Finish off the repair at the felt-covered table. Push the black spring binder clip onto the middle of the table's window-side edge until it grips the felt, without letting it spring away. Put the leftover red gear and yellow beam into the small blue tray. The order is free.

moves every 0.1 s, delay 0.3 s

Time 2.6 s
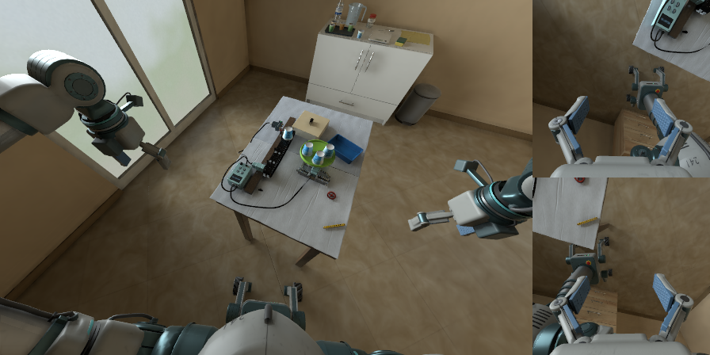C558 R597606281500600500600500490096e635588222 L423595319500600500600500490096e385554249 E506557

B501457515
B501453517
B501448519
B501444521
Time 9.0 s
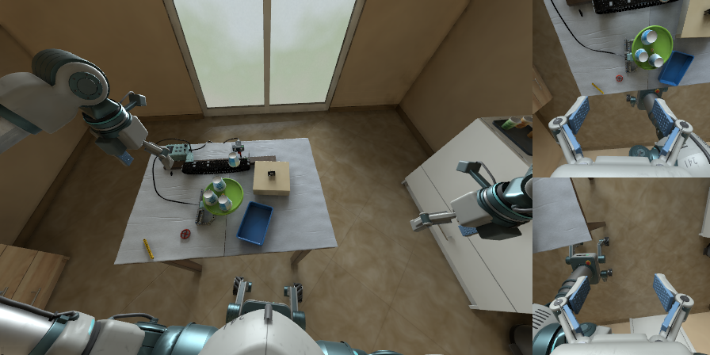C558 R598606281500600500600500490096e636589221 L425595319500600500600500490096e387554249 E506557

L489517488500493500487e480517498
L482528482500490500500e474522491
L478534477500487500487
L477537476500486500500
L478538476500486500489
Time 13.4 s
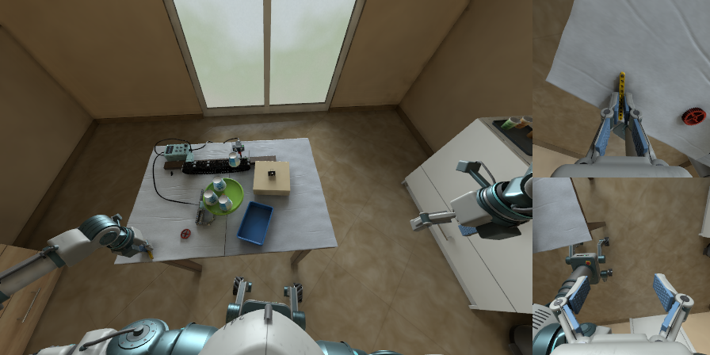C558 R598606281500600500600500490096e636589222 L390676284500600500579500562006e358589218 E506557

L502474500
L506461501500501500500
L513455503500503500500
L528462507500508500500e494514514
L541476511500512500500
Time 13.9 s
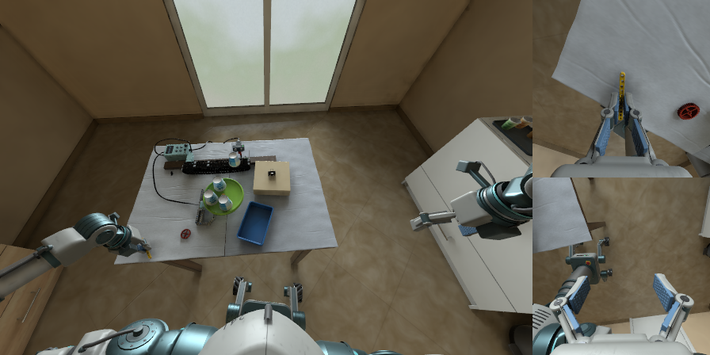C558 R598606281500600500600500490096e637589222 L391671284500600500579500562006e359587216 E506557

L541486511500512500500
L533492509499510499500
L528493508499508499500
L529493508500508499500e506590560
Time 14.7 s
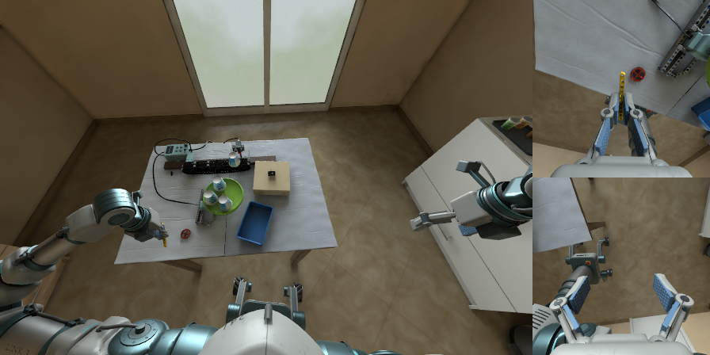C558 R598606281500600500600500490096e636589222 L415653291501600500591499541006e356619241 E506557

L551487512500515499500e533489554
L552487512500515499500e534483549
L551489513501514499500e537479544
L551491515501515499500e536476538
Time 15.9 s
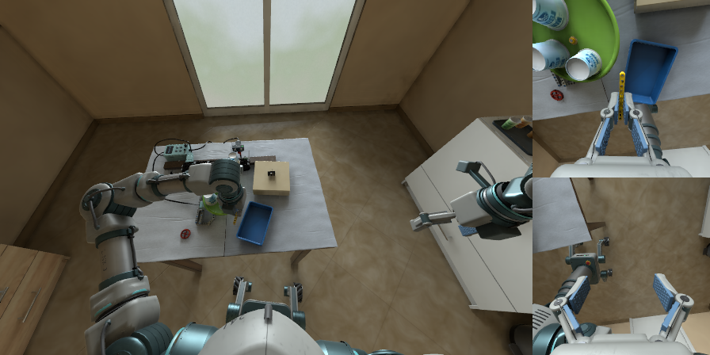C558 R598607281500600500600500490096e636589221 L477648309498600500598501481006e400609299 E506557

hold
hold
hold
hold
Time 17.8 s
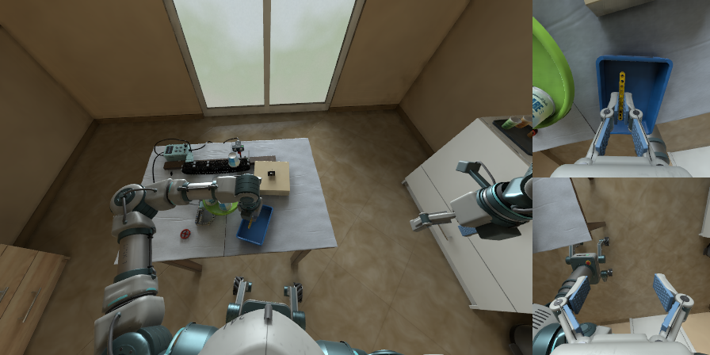C558 R598607281500600500600500490096e636589221 L485670311500600499596500471006e406620302 E506557

hold
hold
hold
hold
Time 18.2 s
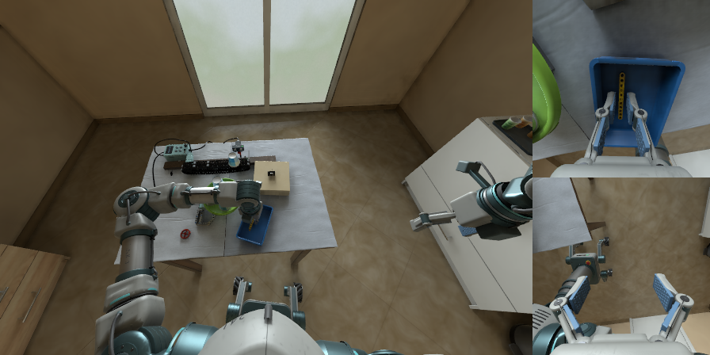C558 R598607281500600500600500490096e636589221 L485675311499600500596501471017e406624301 E506557

L500488499
L500476499
L497463498e499479501
L491456498500501500500
L479457496500507500500
L467464493499512500500
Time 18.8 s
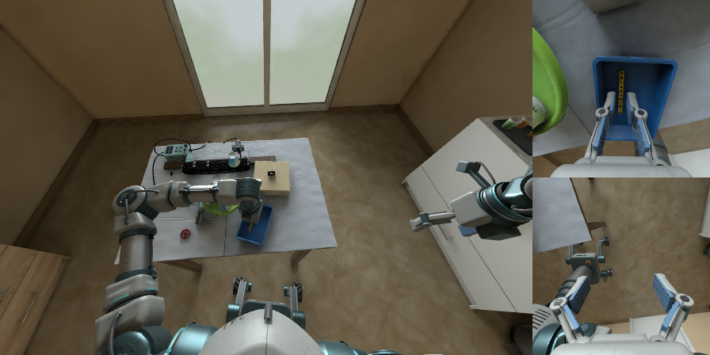C558 R598607281500600500600500490096e636589221 L486670311500600500596500471017e406621302 E506557

L459470490499515500500
L455475488500515500505
L453481489500515500500
L452487490499516501512
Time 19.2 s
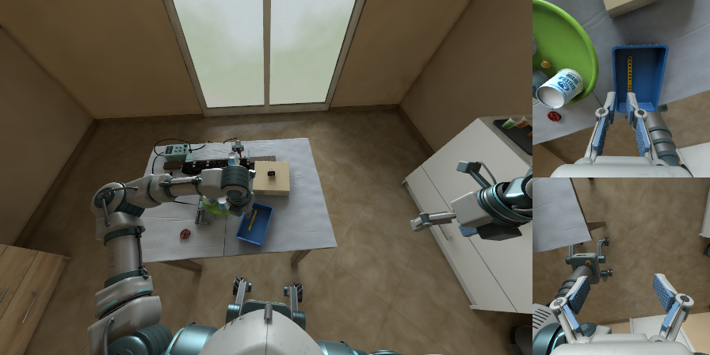C558 R598606281500600500600500490096e635589221 L477653309500600500592500462017e399612298 E506557

L451496490499517501500
L451505490499517501514e463506463
L450511490500517501500e464507458
L450513490500517501516
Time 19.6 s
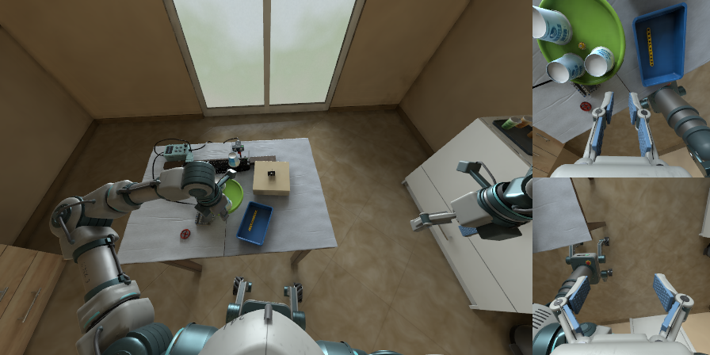C558 R598606281500600500600500490096e636589221 L461645305501600501583500444025e383611287 E506557

L452515490499516501500
L455516491499515501510
L463512492500513500500
L474507492500509500500
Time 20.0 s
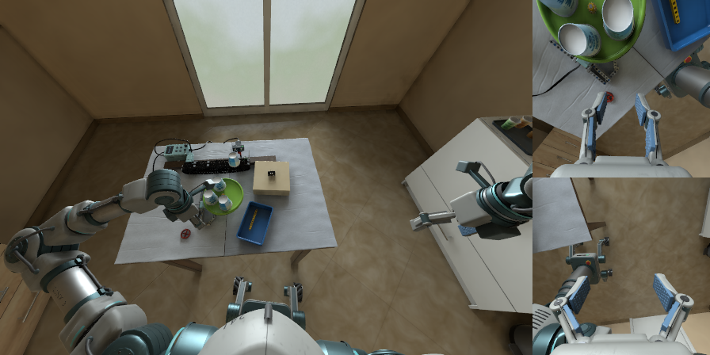C558 R598607281500600500600500490096e636589221 L438649301500600501564500423052e367614269 E506557

L486503495500505501500
hold
hold
hold
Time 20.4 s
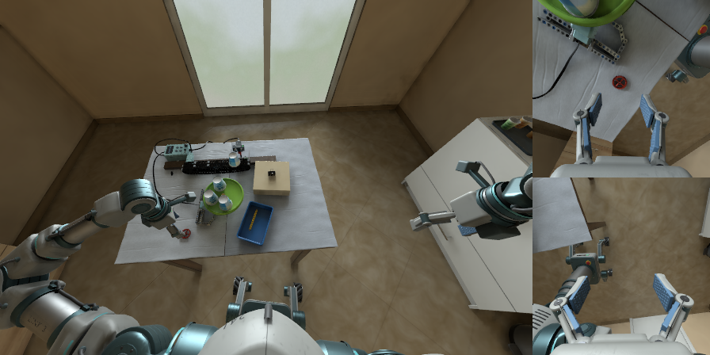C558 R598607281500600500600500490096e637589222 L422655298501600500548499412062e359616252 E506557

hold
hold
hold
hold
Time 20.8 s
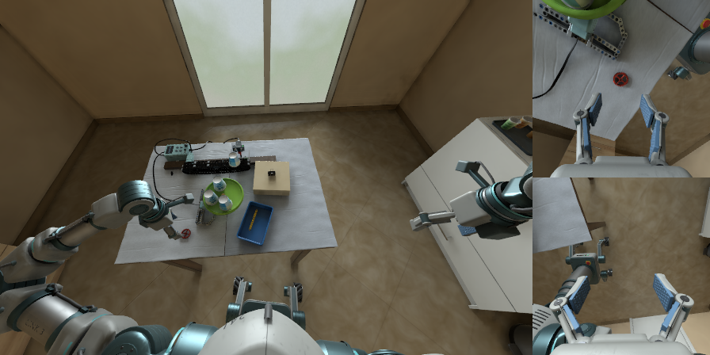C558 R598607281500600500600500490096e636589222 L421655298500600500547500412062e358616251 E506557

L501498499
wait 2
L500499500
hold
L500504499
L500512498
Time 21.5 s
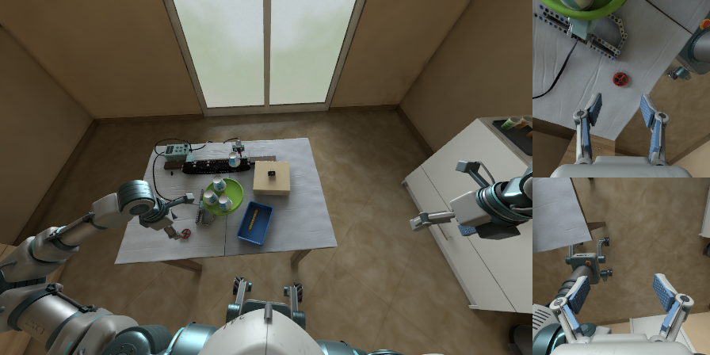C558 R598607281500600500600500490096e636589222 L421655298500600500547500412062e358616251 E506557

L499523499
L499532500
L499534500501500500495
L499530499
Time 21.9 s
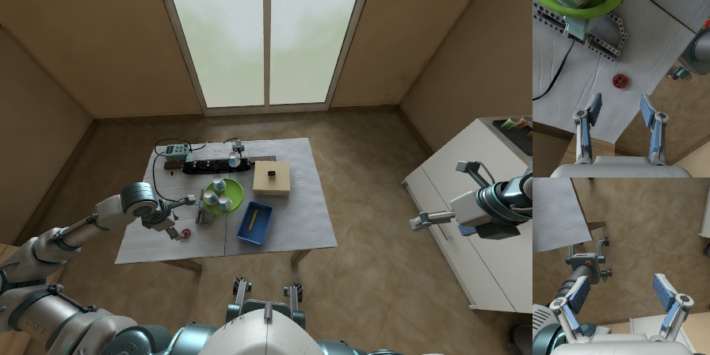C558 R598607281500600500600500490096e636589222 L421659298500600500547500412062e358616251 E506557

L500523499501500500493
L500514499
L500506499
L500502499
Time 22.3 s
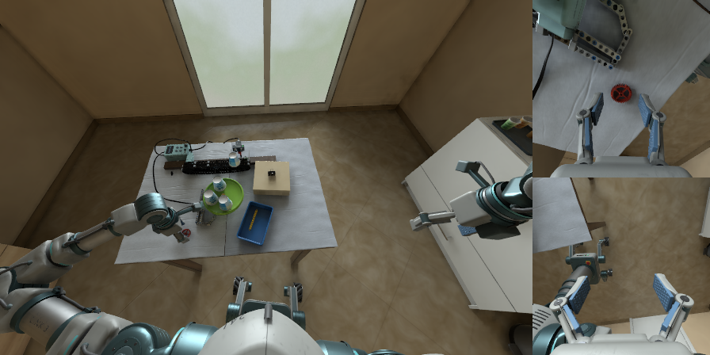C558 R598607281500600500600500490096e636589222 L421673298500600500547500412055e358619249 E506557

hold
hold
L500498499500500500460
L500498499500500500460
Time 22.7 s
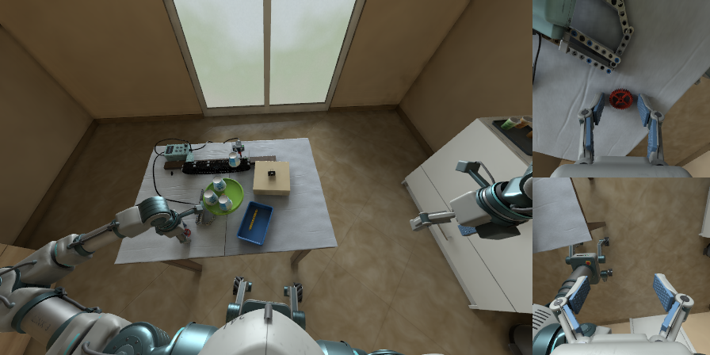C558 R598607281500600500600500490096e636589222 L421676298500600500547500412054e358620249 E506557

L500498499500500500460
L500499499500500500460
hold
hold
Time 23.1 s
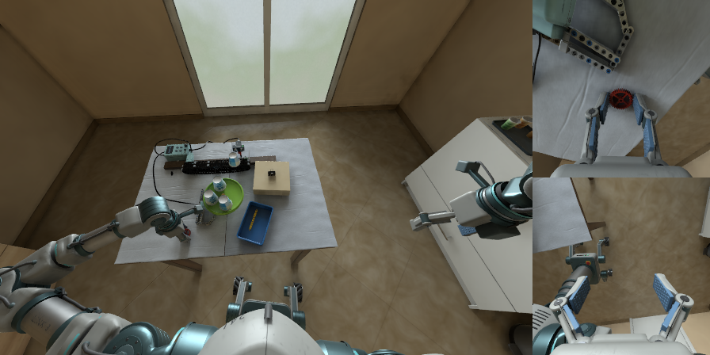C558 R598607281500600500600500490096e636589222 L421676298500600500547500412037e358620249 E506557

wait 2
L500488499
L501476499
L504462500
L509455500499501500500
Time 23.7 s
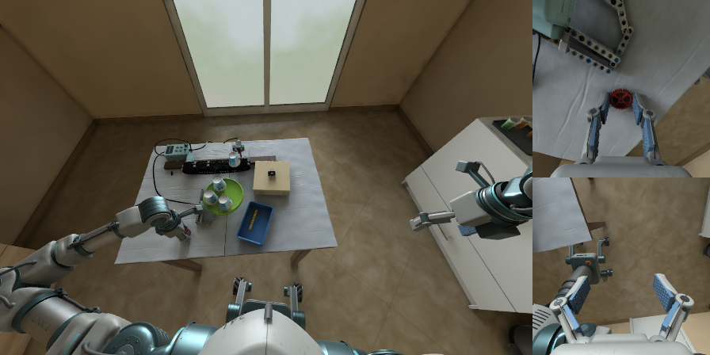C558 R598607281500600500600500490096e636589222 L421676298500600500547500412036e358620249 E506557

L522458500499507500500e511491529
L534465500500513500500
L543470500500515500500
L547474499499515499500
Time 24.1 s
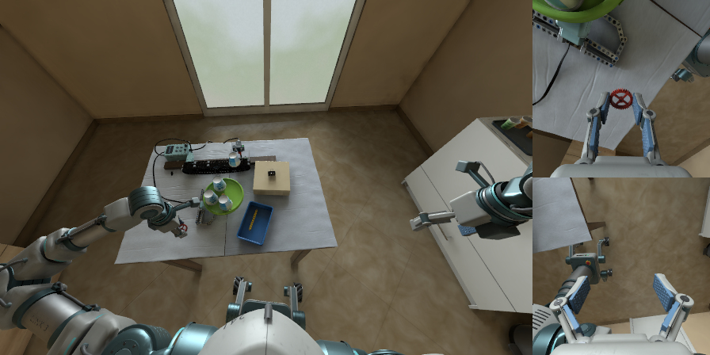C558 R598607281500600500600500490096e636589222 L424660298500600500545500411036e359618252 E506557

L548480499499515499500
L549484500500516500500
L551491501500517500500e542493545
L551496501500517499500e543488538
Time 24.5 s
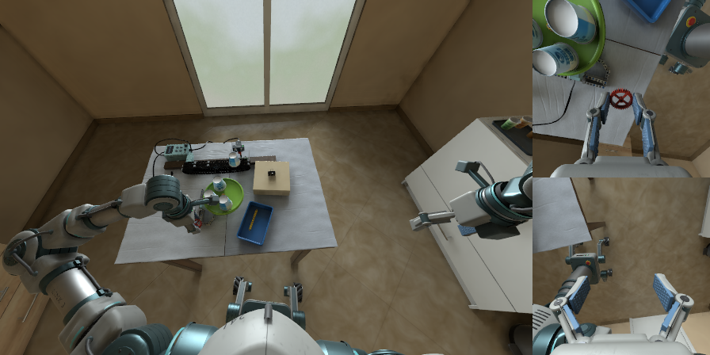C558 R598607281500600500600500490096e636589222 L442648298500600500525500403036e368614270 E506557

L551502501500517499500e541486532
L549506502501516499500
L548509501501516499500
L547511500500516498500
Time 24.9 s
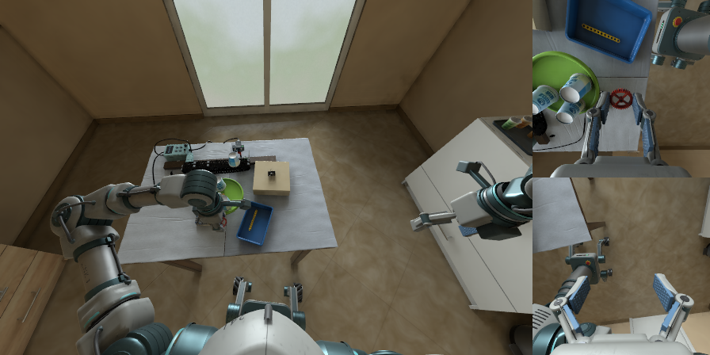C558 R598606281500600500600500490096e636589221 L464645298499600499500499400036e385610289 E506557

L538510500500513498500
L527507501501509499500
L513503500501505499500
hold
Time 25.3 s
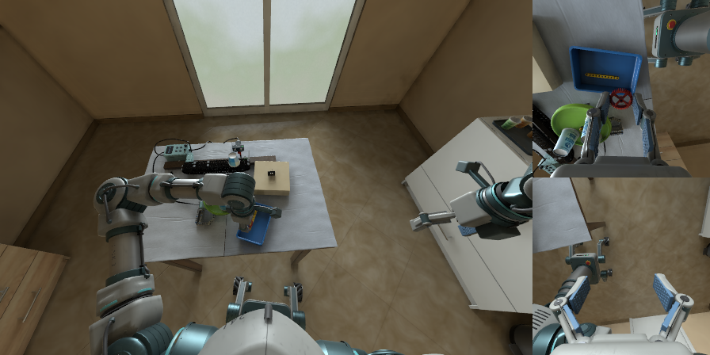C558 R598607281500600500600500490096e636589221 L483649299499600499479499402036e405609301 E506557

hold
L499499499
hold
hold
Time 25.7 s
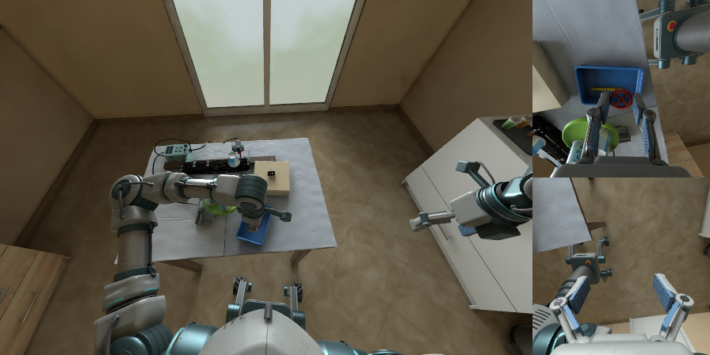C558 R598607281500600500600500490096e636589221 L490651300500600500470500405036e411610304 E506557

hold
hold
L498499499
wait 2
L498498500
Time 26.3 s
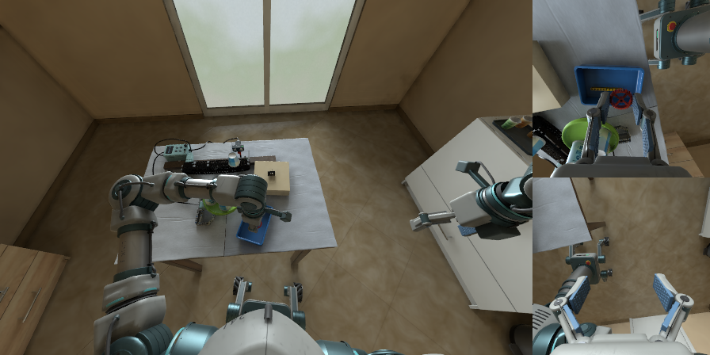C558 R598607281500600500600500490096e636589221 L490651300500600500470500404036e412610304 E506557

hold
hold
L499509499
L499521500
L500533501e499517501
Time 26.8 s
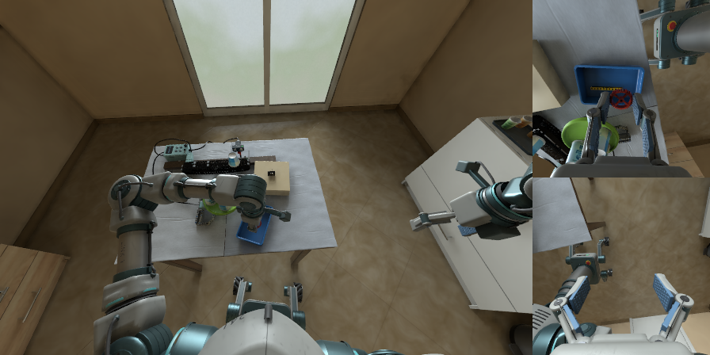C558 R598607281500600500600500490096e636589221 L490651300500600500470500404036e411610304 E506557

L500539501e499520500
L500537500e499521499
L499531499
L498521498
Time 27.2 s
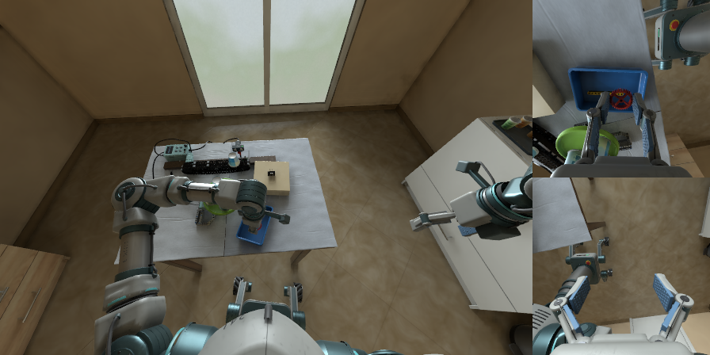C558 R598606281500600500600500490096e636589221 L490660300500600500470500404036e411615304 E506557

L499511499500499500515
L499503499500500500510
hold
hold
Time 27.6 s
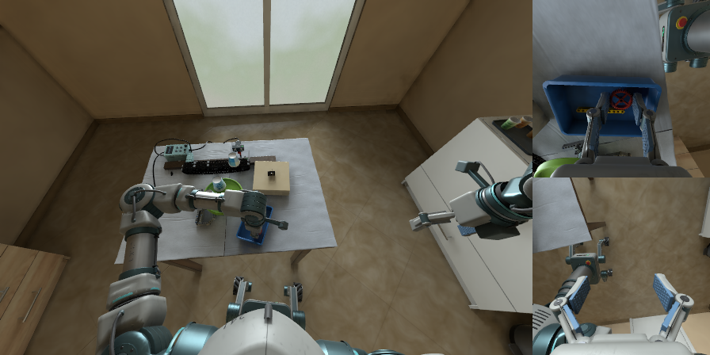C558 R598607281500600500600500490096e636589222 L490673301500600500470500404036e410623304 E506557

hold
hold
L499488499
L499474499
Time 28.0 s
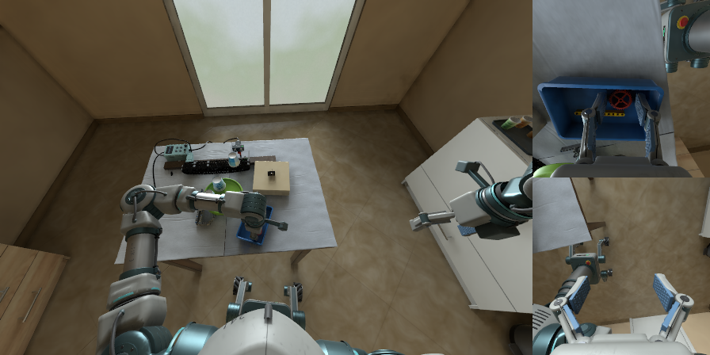C558 R598607281500600500600500490096e636589221 L490675301500600500470500404047e410623303 E506557

L500460502
L501453508500499500500
L505453519500496500500
L508459529500494500500
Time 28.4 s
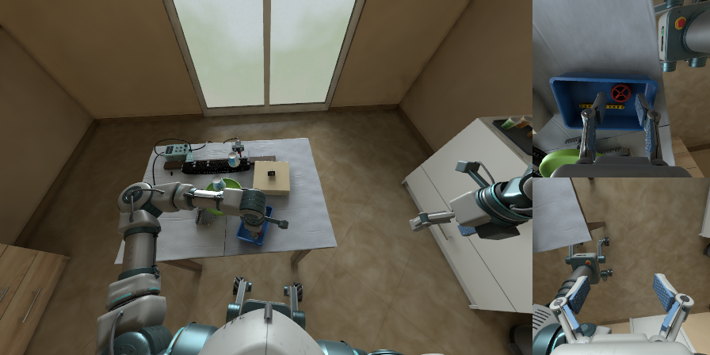C558 R598607281500600500600500490096e636589221 L490668301500600500470500404047e410621303 E506557

L509467538500493500500e517481504
L510474544500492500504e518484504
L511484547500491500500e520491504
L511493550501490500500
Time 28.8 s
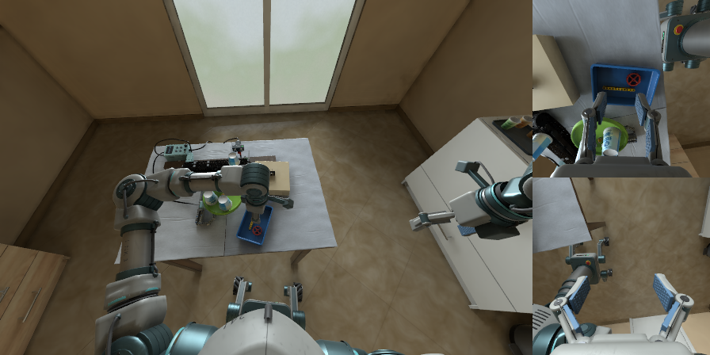C558 R598607281500600500600500490096e636589221 L493650311500600500476500403047e414611304 E506557

L511503550501490500500
L511509549501491500500
L511511551502491500500
L511510549502491500500
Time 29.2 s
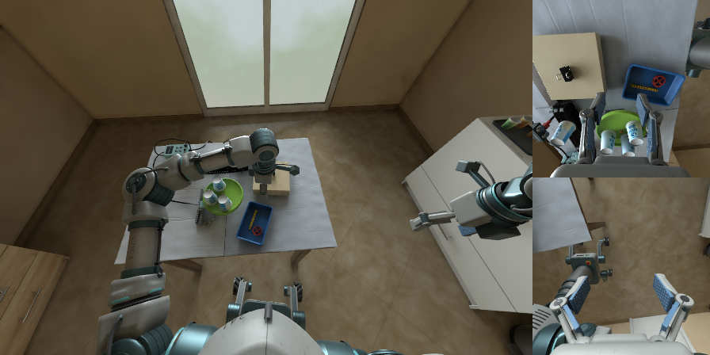C558 R598607281500600500600500490096e636589221 L498644331500600499490499401051e422606306 E506557

L508509541502492500500
L505507529502494500500
L502504515
L500501504
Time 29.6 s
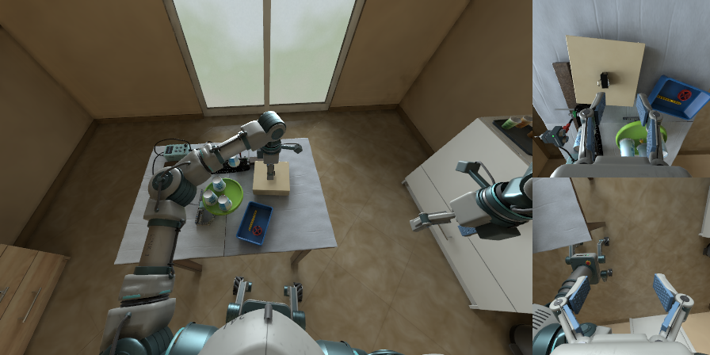C558 R598607281500600500600500490096e636589221 L503648352500600498503498400051e436607308 E506557

hold
hold
hold
L498507500501499499500e501502501
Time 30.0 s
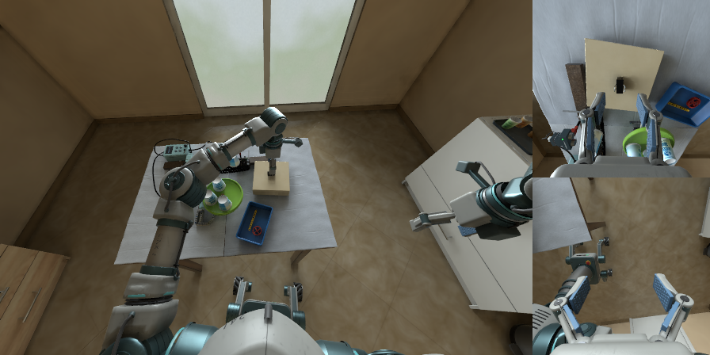C558 R598607281500600500600500490096e635589221 L504650358500600499507499400051e443608308 E506557

L498514500501499499494
L499517500500499500500
L500516499500499500490
L499516498500500500500
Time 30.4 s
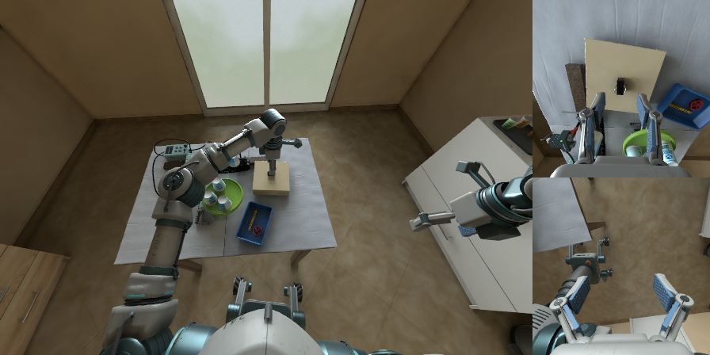C558 R597607281500600500600500490096e635589221 L504652359500600500508500400051e442608308 E506557

L498516498
L499512499500500500497
L499509499
L499504499
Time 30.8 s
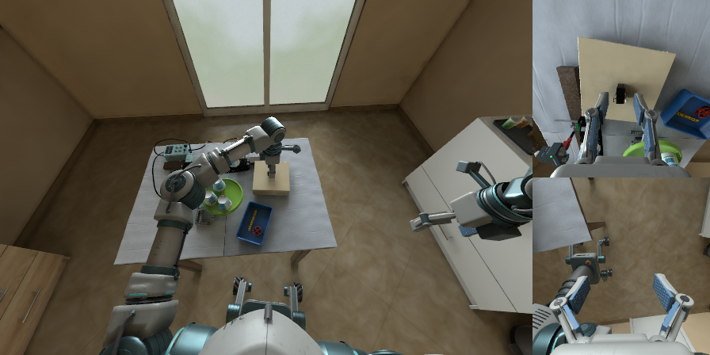C558 R598607281500600500600500490096e635589221 L504659359500600500509500400040e441612308 E506557

hold
hold
L499498499500500500462
hold
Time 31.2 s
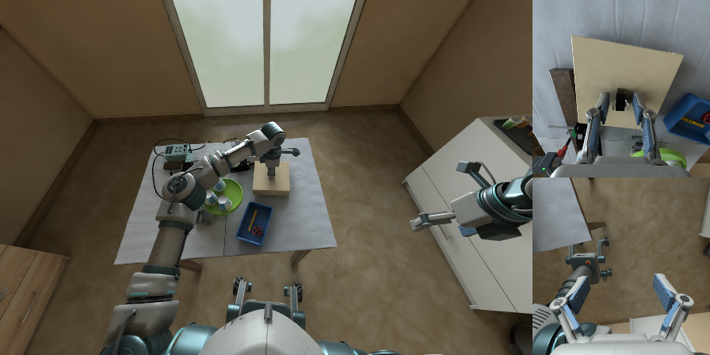C558 R598607281500600500600500490096e635589221 L504664359500600500509500400038e441615308 E506557

hold
hold
hold
hold
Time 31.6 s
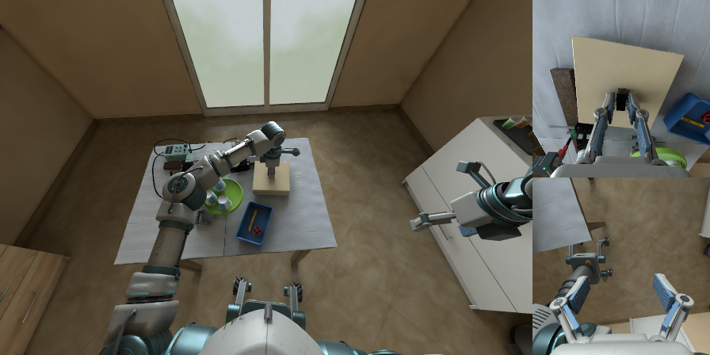C558 R598607281500600500600500490096e635589221 L504664359500600500509500400020e441614308 E506557

L499489498
L499479498
L499468496
L498462494
L499459488e501478498
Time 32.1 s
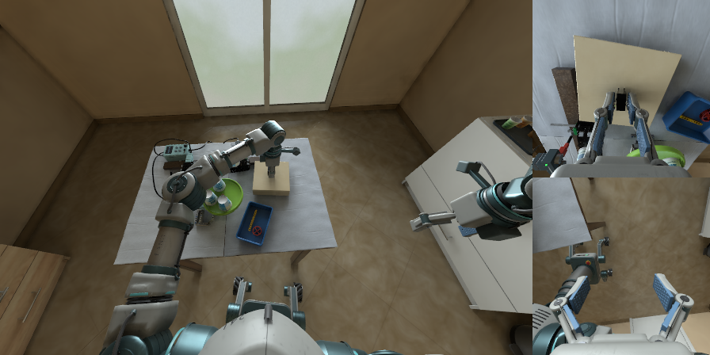C558 R598607281500600500600500490096e635589221 L504661358500600500509500400020e441614308 E506557

L500461482500500500500
L500461479
L500463479
L500469482
